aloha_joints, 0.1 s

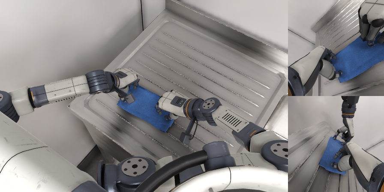R joints 57 96 -94 112 152 -22 -90, 350 -285 20, 18 18 -97, 66 70 25, 3, tips 15 34 125, 16 59 125, 6 44 75, -10 40 66, -21 39 59. L joints 71 -3 -92 74 46 -55 46, 453 -181 19, 1 -1 -100, -74 67 -1, 28, tips 15 -16 124, 15 -76 125, 6 -43 74, -10 -40 66, -21 -39 59. Torso joints 626. Camera -58 -207 846, 51 -2 -86, -13 -99 -5
[1.242, -0.050, -1.601, 1.299, 0.800, -0.964, 0.805, 0.30, 0.015, -0.016, 0.124, 0.015, -0.076, 0.125, 0.006, -0.043, 0.074, -0.010, -0.040, 0.066, -0.021, -0.039, 0.059, 0.991, 1.674, -1.633, 1.951, 2.645, -0.379, -1.569, 0.03, 0.015, 0.034, 0.125, 0.016, 0.059, 0.125, 0.006, 0.044, 0.075, -0.010, 0.040, 0.066, -0.021, 0.039, 0.059, 0.626]

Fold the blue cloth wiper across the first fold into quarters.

[1.235, -0.055, -1.605, 1.282, 0.804, -0.955, 0.792, 0.29, 0.015, -0.016, 0.124, 0.015, -0.076, 0.125, 0.006, -0.043, 0.074, -0.010, -0.040, 0.066, -0.021, -0.039, 0.059, 0.991, 1.671, -1.637, 1.947, 2.650, -0.378, -1.576, 0.07, 0.015, 0.030, 0.125, 0.016, 0.060, 0.125, 0.006, 0.044, 0.075, -0.010, 0.040, 0.066, -0.021, 0.039, 0.060, 0.626]
